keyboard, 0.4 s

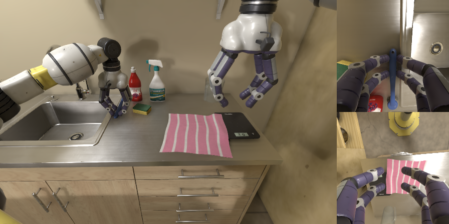R 223 238 471, 0 100 0, -100 0 5, 54, tips 29 -40 234, 29 40 234, -29 40 234, -29 -40 234. L -294 476 779, -5 100 0, -100 -5 3, 20, tips 30 22 235, 29 -24 235, -29 -23 235, -29 23 235. Camera 1411, 0 54 84, 100 0 0

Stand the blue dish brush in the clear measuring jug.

L> d1 s1 x19 thumb 0 -9 -4 index 0 14 -5 middle 0 15 -6 ring 0 -14 -6
